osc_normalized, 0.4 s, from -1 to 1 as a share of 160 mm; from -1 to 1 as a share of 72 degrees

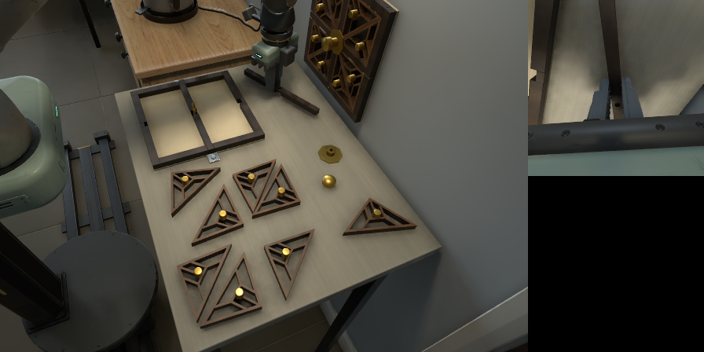R 630 40 847, 0 0 -100, 90 44 0, 13. Camera 309 -608 1403, 27 56 -79, 92 -39 4

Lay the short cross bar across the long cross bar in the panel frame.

[-0.088, -0.011, 0.124, -0.002, 0.000, -0.159, 1.00]
